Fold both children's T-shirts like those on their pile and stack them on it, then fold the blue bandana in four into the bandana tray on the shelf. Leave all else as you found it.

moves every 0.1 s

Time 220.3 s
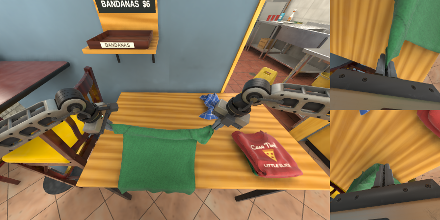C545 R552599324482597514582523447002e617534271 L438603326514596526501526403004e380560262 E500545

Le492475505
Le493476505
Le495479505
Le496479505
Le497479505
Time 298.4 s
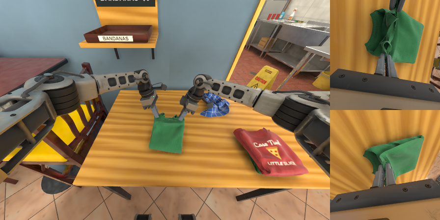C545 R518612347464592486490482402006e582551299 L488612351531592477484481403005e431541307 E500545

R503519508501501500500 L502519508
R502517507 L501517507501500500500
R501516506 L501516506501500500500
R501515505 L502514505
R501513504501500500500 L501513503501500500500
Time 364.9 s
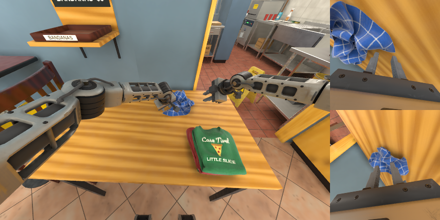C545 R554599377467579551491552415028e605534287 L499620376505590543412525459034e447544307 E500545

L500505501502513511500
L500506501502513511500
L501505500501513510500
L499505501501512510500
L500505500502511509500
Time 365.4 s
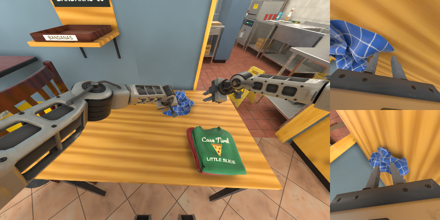C545 R554599377467579551491552415028e605534287 L499622377498589546402507482034e452545306 E500545

L500506500501507505500
L500506500
L500507500500500500500
L500507500
L500506500
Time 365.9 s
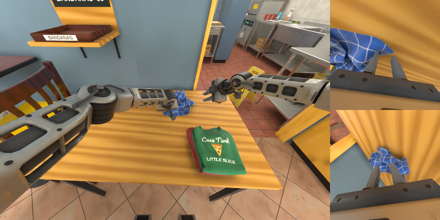C545 R554599377467579551491552415028e605534287 L499626377497588547401502488034e454547305 E500545

L500505500
L500505500
L500505500
L500504500
L500503500
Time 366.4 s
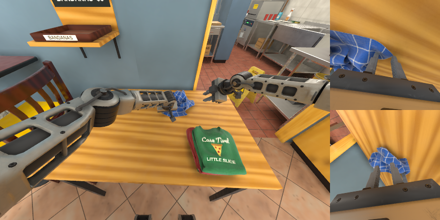C545 R554599377467579551491552415028e605534287 L499629377497588547401503488034e455549305 E500545

L500503500
L500503500
L500503500
L500503500
hold
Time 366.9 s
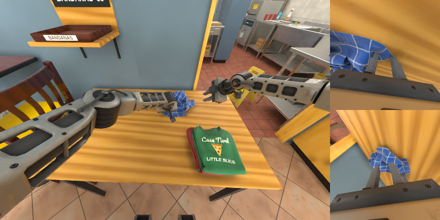C545 R554599377467579552491552415028e605534287 L499629377497588547401502488034e456550305 E500545

hold
L501503500500500500494
L502503500500500500490
hold
L502503499500500500496
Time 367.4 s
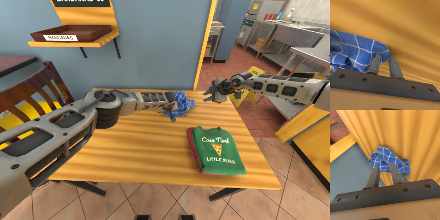C545 R554599377467579551491552415028e605534287 L500629377496588547401502488020e456550304 E500545

L503503499
L503503499499500499496
L503503499
L503503499499500500495
L503502500500500500500
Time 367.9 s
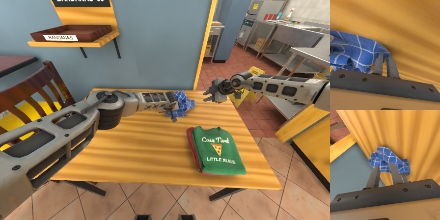C545 R554599377467579551491552415028e605534287 L501630377496588547401502488011e458551304 E500545

L503502500500500499497
L503502500
L503502500500500500497
L503502499
L503502499
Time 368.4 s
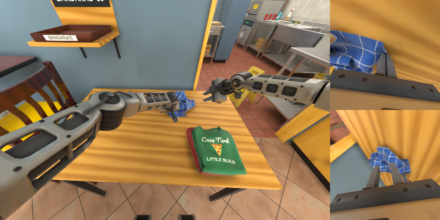C545 R554599377467579551491552415028e605534287 L502629377496588547401502488002e459551303 E500545

L503502500
hold
hold
hold
L501499500
L501495500499499499500
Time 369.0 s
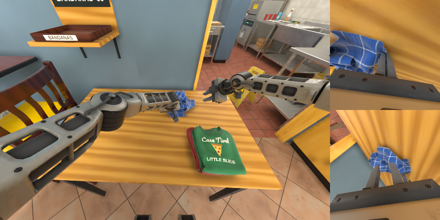C545 R554599377467579551491552415028e605534287 L503629377496588547401502488002e460551303 E500545

L500490500499498499500
L500487499500498499500
L499485499
L498484499500498499500
L499482500
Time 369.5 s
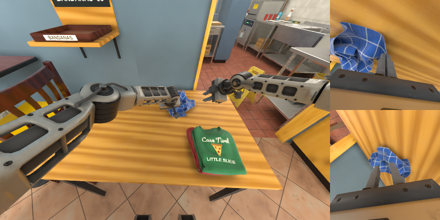C545 R554599377467579551491552415028e605534287 L503621377496588547401504485002e456546305 E500545

L498480499500497498500
L497477498501495497500
L495473498502493495500
L494470497503492494500
L493467496503491494500
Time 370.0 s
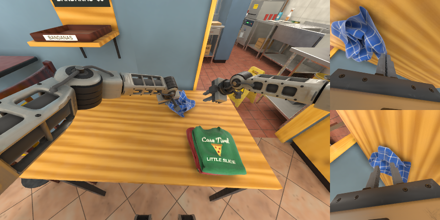C545 R554599377467579551491552415028e605534287 L500607376498587550404513474002e448536308 E500545

L492464494502491494500
L491461493502491493500
L489459493503490493500
L488459493503490493500
L489458494503490493500
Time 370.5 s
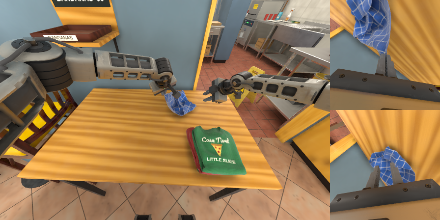C545 R554599377467579551491552415028e605534287 L495585372500584554413527459002e435523308 E500545

L489457494503490493500
L489459493503489492500
L488461492504489490500
L487460491504488489500
L486459490504488489500e478480488
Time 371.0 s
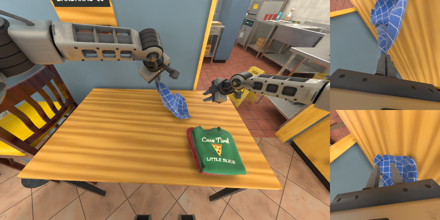C545 R554599377467579551491552415028e605534287 L488563368503580560430544444002e423513304 E500545

L487459489505488489500
L487458489505488489500
L489458489505488488500
L490460489504488489500
L490462489504489489500
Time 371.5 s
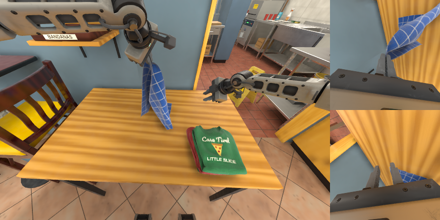C545 R554598377467579551491552415028e605534287 L482540362505573568455562436002e413503298 E500545

L491462490505489489500
R500500500 L492464491505490490500
L493465491505492491500
L493466491504494492500
L493467492504495493500
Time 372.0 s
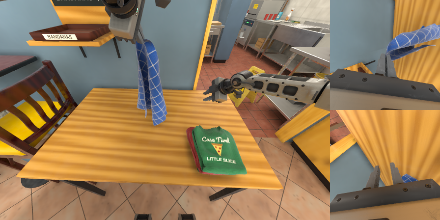C545 R554598377467579551491552415028e605534287 L478521356506566575477574437002e407497292 E500545

L494469493504495493500e494488490
L494471493504495493500
L495472492504495494500
L496473493504496494500
L497474494504496494500
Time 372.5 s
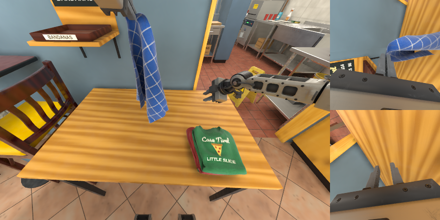C545 R554598377467579551491552415028e605534287 L475505352507559580491580441002e405492287 E500545

L496476495504496494500
L496478495504496495500
L497480495503496496500
L498482495502497496500
L499484495502498496500
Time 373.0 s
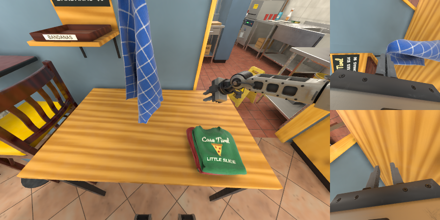C545 R554598377467579551491552415028e605534287 L473494350507554584502584445002e404489285 E500545

L499491497
L500497499501499499500
hold
hold
hold
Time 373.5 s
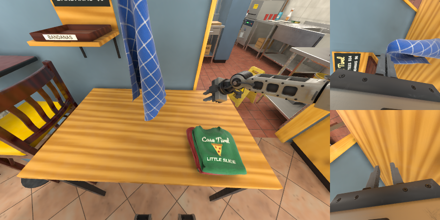C545 R554598377467579551491552415028e605534287 L473493349507553584504584447002e404489284 E500545

hold
hold
hold
hold
hold
